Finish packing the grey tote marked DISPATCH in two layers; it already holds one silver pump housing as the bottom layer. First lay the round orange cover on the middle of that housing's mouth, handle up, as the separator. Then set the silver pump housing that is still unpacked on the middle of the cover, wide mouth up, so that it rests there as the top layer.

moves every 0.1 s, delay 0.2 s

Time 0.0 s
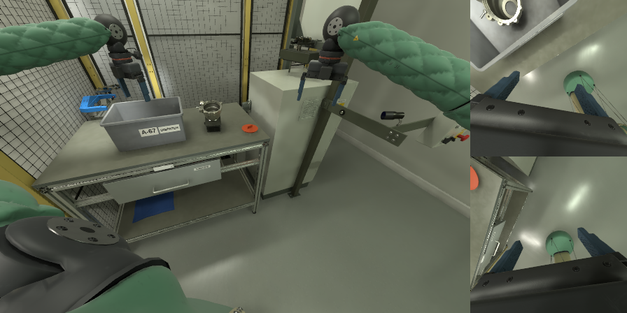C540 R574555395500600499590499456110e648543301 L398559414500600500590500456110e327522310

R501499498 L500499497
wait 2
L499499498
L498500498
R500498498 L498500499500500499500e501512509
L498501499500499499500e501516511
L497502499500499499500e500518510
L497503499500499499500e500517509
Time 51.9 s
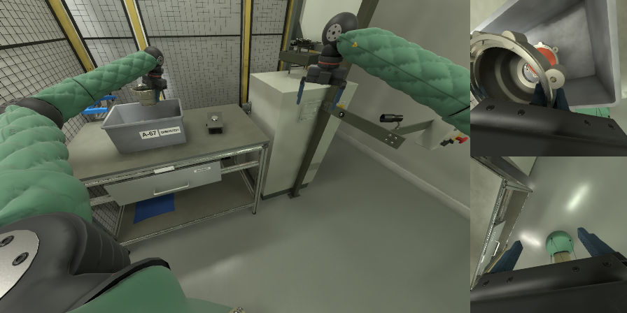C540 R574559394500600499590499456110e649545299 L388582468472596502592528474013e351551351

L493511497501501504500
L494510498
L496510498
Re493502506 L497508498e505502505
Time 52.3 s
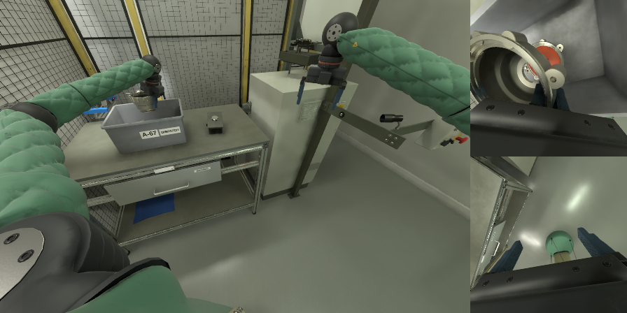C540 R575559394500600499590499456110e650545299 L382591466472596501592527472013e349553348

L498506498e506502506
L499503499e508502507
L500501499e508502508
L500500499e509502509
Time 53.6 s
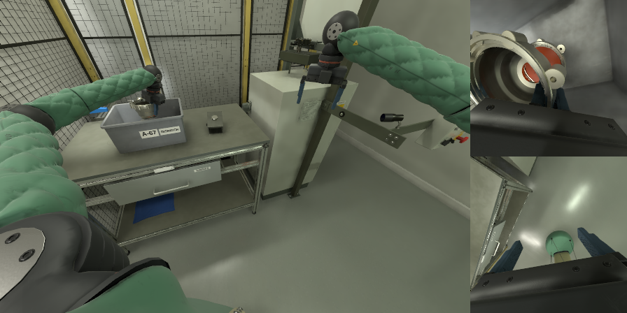C540 R575558394500600499590499456110e649544299 L380600466471596501592528471013e348554347

L501498499
L500500497
L501502497501500503500
L500503497501500502500
L501503498
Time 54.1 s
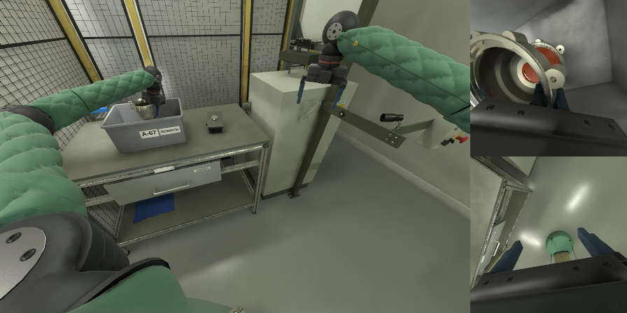C540 R574558394500600499590499456110e649544299 L380602466472596502592527472013e347554346

L500501498
L501499498
hold
hold
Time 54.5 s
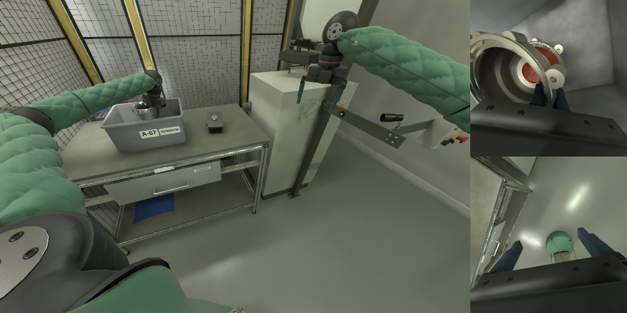C540 R574558394500600499590499456110e650544299 L380606466473596501592526471013e347555346

hold
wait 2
L499493498
L499494498
L499494497
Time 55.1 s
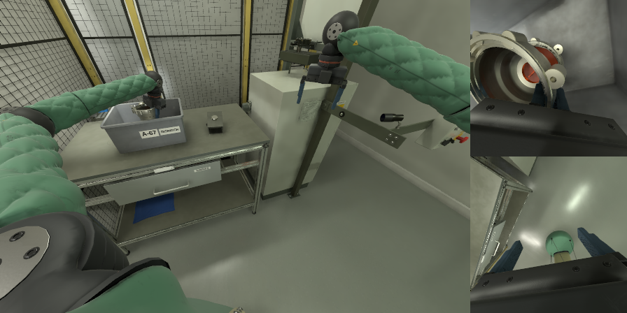C540 R575558394500600499590499456110e649544299 L380607466473596501592526471013e347555346

L500494498
L500494498
L500495498
hold
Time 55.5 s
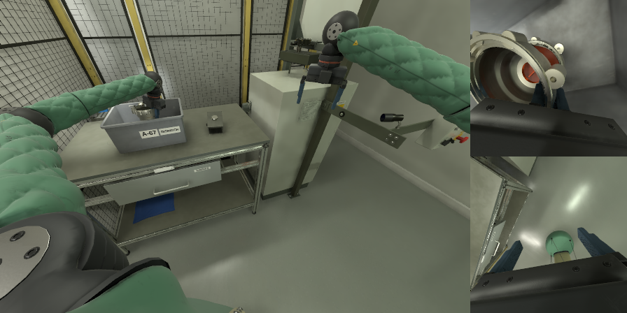C540 R574558394500600499590499456110e650544299 L380607465473596501592526471013e347555346

L500494498
L500494498
L500495498
hold
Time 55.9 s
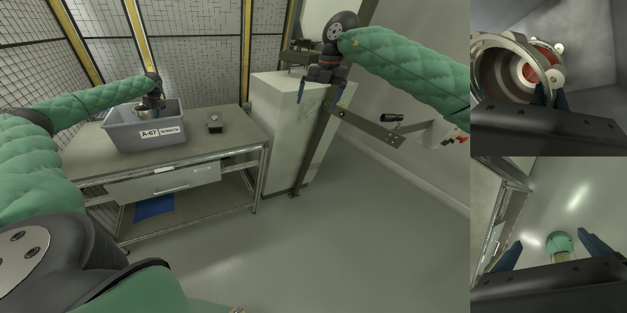C540 R575558394500600499590499456110e649544299 L380608465473596501592526471013e346555345

L500495498
L501496498
L501497498
L501497498
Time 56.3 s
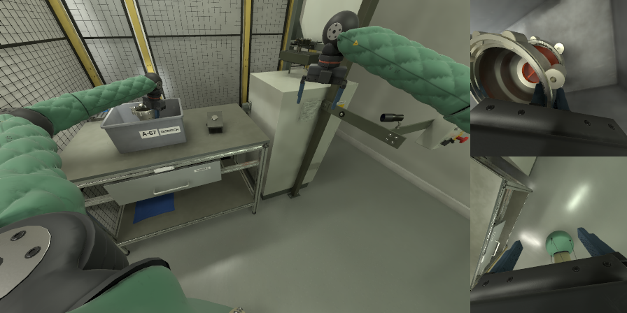C540 R575558394500600499590499456110e650544299 L380609465473596501592526471013e346555345

L500496498
L501496498
L501496499
L501496499
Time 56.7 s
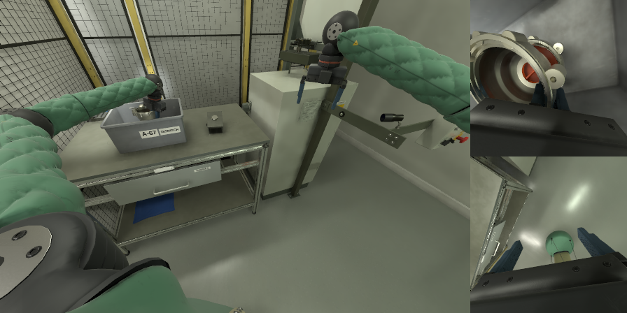C540 R575558394500600499590499456110e649544299 L380611465473596501592526471013e346556345

L500495499
L500495498
hold
L500494498
